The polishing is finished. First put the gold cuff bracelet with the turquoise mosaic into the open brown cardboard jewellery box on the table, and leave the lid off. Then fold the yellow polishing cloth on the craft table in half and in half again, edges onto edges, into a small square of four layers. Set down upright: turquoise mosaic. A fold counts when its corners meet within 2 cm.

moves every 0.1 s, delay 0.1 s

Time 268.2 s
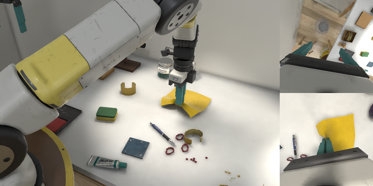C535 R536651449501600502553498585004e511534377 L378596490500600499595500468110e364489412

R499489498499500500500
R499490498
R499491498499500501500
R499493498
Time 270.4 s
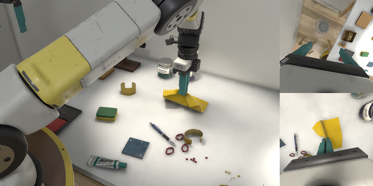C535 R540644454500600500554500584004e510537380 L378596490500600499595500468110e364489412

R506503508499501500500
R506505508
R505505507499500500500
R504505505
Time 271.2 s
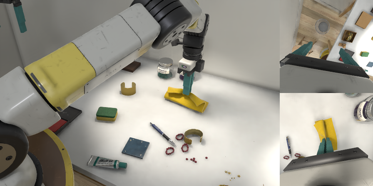C535 R545649460498600498555502583004e510547387 L378596490500600499595500468110e364489412

R500503502
R500503501
hold
hold
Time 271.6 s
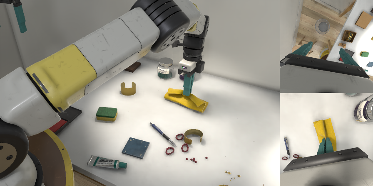C535 R545650461499600498555503583004e510550389 L378596490500600499595500468110e364489412

hold
hold
hold
R499499500
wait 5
R499499499500500500540
R499499499500500500540
R499499499500500500540
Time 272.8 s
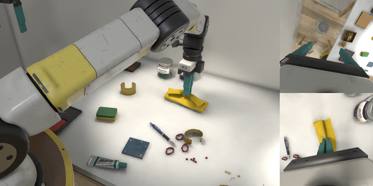C535 R545650461499600498555503583004e509550389 L378596490500600499595500468110e364489412

R499499499500500500540
R499499499500500500540
R500499499500500500540
hold
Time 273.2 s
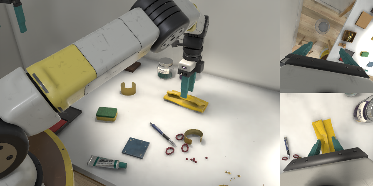C535 R545650461499600497555503583044e509550389 L378596490500600499595500468110e364489412

hold
hold
hold
hold
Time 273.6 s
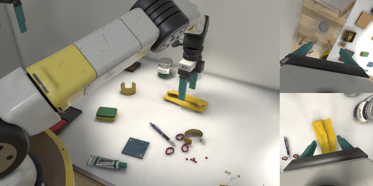C535 R545650461499600497555503583084e509551389 L378596490500600499595500468110e364489412

hold
R499499499
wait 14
R499498498500502500500
R499497498500503500500
R500496499501504500500
R500496499501505500503
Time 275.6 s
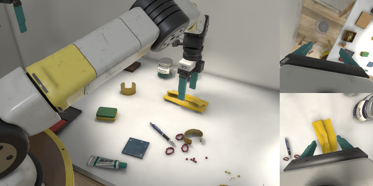C535 R545650461498600498558503582084e509550389 L378596490500600499595500468110e364489412

R499496498501507500500
R499496497500507500497
R499495497500507499500
R498495498501509499495
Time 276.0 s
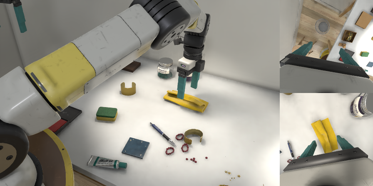C535 R545648461498600498566502575086e509548388 L378596490500600499595500468110e364489412

R498496498501510500500
R498498497500510500491
R498498497500510500500
R498498497500511499500
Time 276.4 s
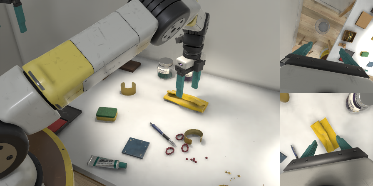C535 R544647460499600499576501565078e509545387 L378596490500600499595500468110e364489412

R498498496500512499500
R498498497501513500496
R498499497501513500500
R498499496500513500500
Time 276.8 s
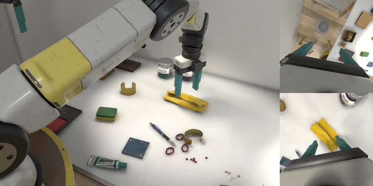C535 R544647459500600500587500549074e508542387 L378596490500600499595500468110e364489412

R497498496500514500500
R497498495500514500496
R497498495500514499500
R497499496500514499500
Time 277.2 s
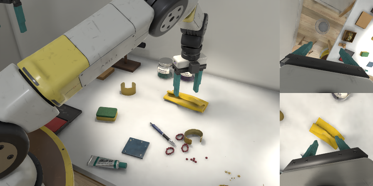C535 R543646457500600500596500526070e507539386 L378596490500600499595500468110e364489412

R497499497500514500500
R498499496500515500496
R498500496500515500500
R498500496500514500500
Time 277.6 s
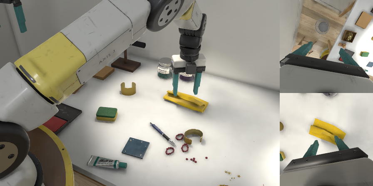C535 R542646456501600500600499507066e506537386 L378596490500600499595500468110e364489412

R498500496500513500500e501501499
R498500496501513500497
R498500496501513500507
R498500497500513500500
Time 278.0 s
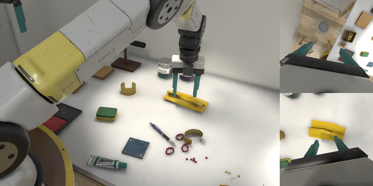C535 R541647455501600501599500483063e505535386 L378596490500600499595500468110e364489412

R499501497500512500500
R498502497500512500500
R498501496500511500500
R498501497500510500503
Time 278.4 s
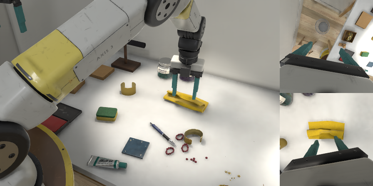C535 R541648454501600500594499467063e504535386 L378596490500600499595500468110e364489412

R498502497500510500500
R499502498500509500495
R500503498500508500500
R499506498500507500500
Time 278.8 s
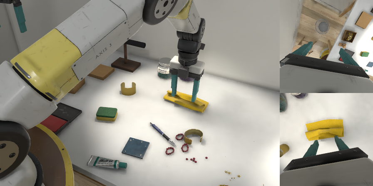C535 R541649453501600500589499454066e503534387 L378596490500600499595500468110e364489412

R498509498500506500505
R498510498500505500500
R499510498500504500500
R499508499501503500500
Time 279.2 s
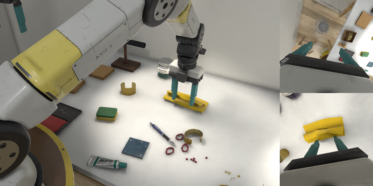C535 R540653453500600500584500446061e503536388 L378596490500600499595500468110e364489412

R499504499501502500500
R500500498500501500500
R500499499
hold
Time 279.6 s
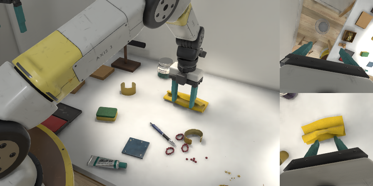C535 R540655452500600500583500444061e504537388 L378596490500600499595500468110e364489412

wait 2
R501499501
R502500502
R502500503
R502500503
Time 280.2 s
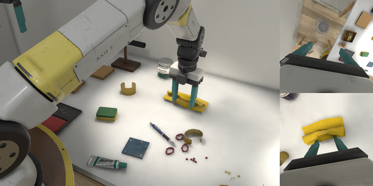C535 R541655453500600500583500444061e504538389 L378596490500600499595500468110e364489412

R502499503
R502498504
R502497504
R502497504
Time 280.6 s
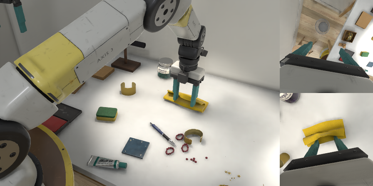C535 R542655455500600500583500444061e504539390 L378596490500600499595500468110e364489412

R503497504
R503498504
R503497504
R503497504501500499500
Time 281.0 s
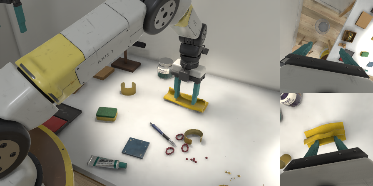C535 R543654457500600500583500444061e504542391 L378596490500600499595500468110e364489412

R503498504502500498500
R503499504503500498500
R503499503
R502499502502500499500
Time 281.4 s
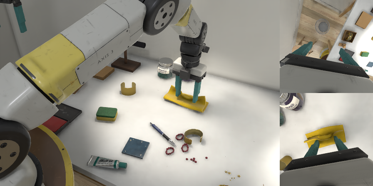C535 R545654460502600503583500444061e504542391 L378596490500600499595500468110e364489412

hold
hold
hold
hold
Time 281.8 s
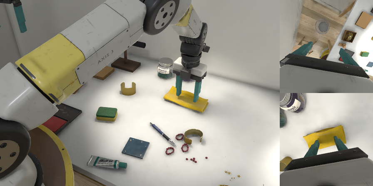C535 R545654460503600504583500444061e504541391 L378596490500600499595500468110e364489412

hold
R501498499500500500503
R502497498
R503497497500500501500
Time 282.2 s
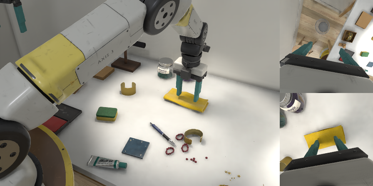C535 R546653460503600504583500444061e504541391 L378596490500600499595500468110e364489412

R504496497499500502497
R505496496499500502500
R506496495499499502493
R507496494500499502500
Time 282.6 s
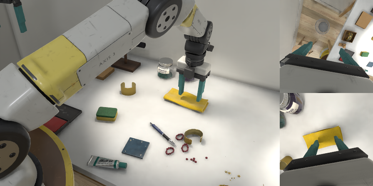C535 R548652459500600503583501444064e505543390 L378596490500600499595500468110e364489412

R507497494500499502490
R507497495500499502500
R508498495500499503500
R510499494501499503500
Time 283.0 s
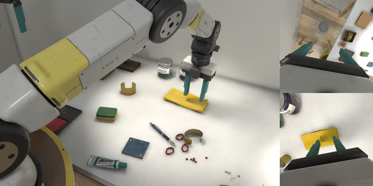C535 R552651457496600503584505446053e508546389 L378596490500600499595500468110e364489412

R511500493502499502495
R511500494502498502500
R510501495502498503497
R509502495502499503500
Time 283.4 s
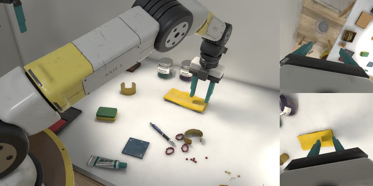C535 R556651455493600505585509448045e511549387 L378596490500600499595500468110e364489412

R506503495502499502500
R504505496501500502500
R502507498501500502500
R501508499
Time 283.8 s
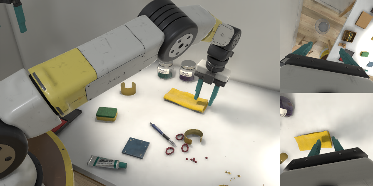C535 R559654453488599507585514449045e514555385 L378596490500600499595500468110e364489412

R501508499500500500503
R499507499
R499505499
R499503499
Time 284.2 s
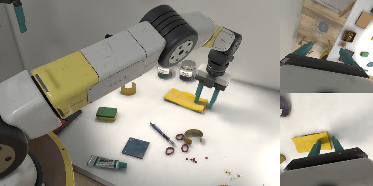C535 R560657453488599507585514449048e514558386 L378596490500600499595500468110e364489412

R499503499501500500495
hold
hold
R500500499500500500505
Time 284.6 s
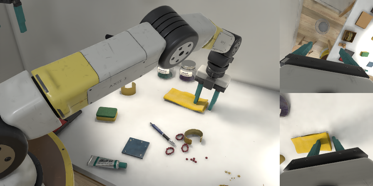C535 R560658453488599508585514449048e514558385 L378596490500600499595500468110e364489412

hold
hold
hold
R498500500500500500497
R498500500500500500494
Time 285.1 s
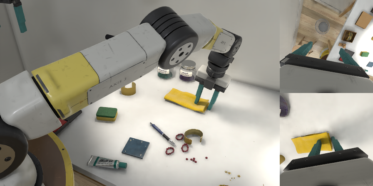C535 R560658453488599508585514449040e514559386 L378596490500600499595500468110e364489412

R497500500
R497499500501500501497
R497499500
R498500500501500501497
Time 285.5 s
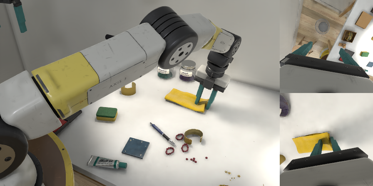C535 R559658454487599508584515449034e514559385 L378596490500600499595500468110e364489412

R497500500
R498499499501500501496
R497499500
R497499500500500501497
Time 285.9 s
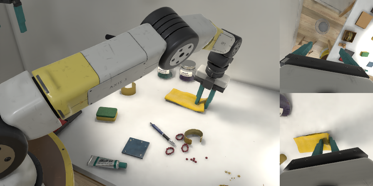C535 R558658454486599509584517449027e515559385 L378596490500600499595500468110e364489412

hold
R497500500501500500497
R497500500501500501500
R498499500501500501497
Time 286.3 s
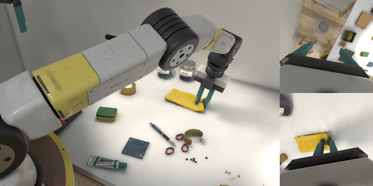C535 R558658454485598510584518449021e515559385 L378596490500600499595500468110e364489412

R498499500
R497499500500500501496
R497499501
R497500500501500501500
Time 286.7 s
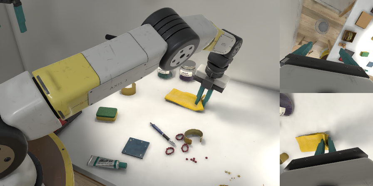C535 R557658455483598510584520449015e515559385 L378596490500600499595500468110e364489412

R498499500
R499499499
hold
hold
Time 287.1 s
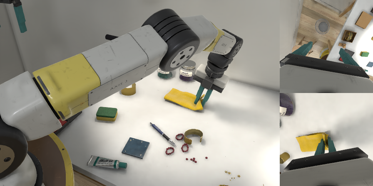C535 R557658455482598511584521449015e515559385 L378596490500600499595500468110e364489412

R498499499500500500495
R498499500
R498499500
hold
hold
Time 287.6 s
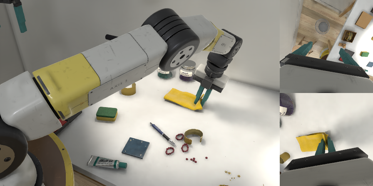C535 R556658455482598511584521449012e515559385 L378596490500600499595500468110e364489412

R499499499500500499497
R499499499500500499497
R499499499500500500497
hold
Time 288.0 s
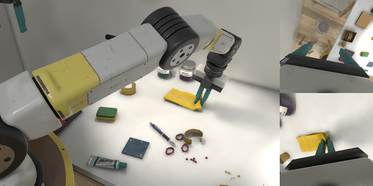C535 R556658455483598511584520449011e515559385 L378596490500600499595500468110e364489412

hold
R499497499500500499500
R499494500499500498500
R499491500498500497500
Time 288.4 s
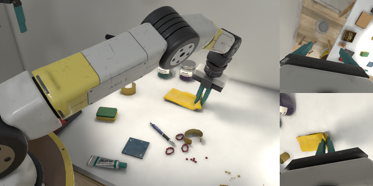C535 R556657455484598510584519449010e514557385 L378596490500600499595500468110e364489412

R499490500497500496500
R498490500497500494497
R497491501496500494500
R497491500496500494500
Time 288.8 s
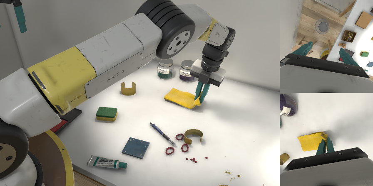C535 R556653456491599506585511449008e512553386 L378596490500600499595500468110e364489412

R496491501496501493500
R496491501495501492497
R495492502494500492500
R495493502495500491500
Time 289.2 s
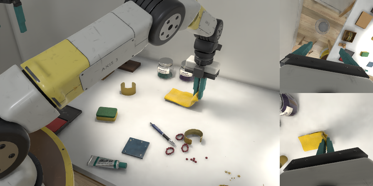C535 R554650457503600498585496448007e505546392 L378596490500600499595500468110e364489412

R494494502495501491500
R495494502495501492500
R496494502495500492500
R495495502494500492500
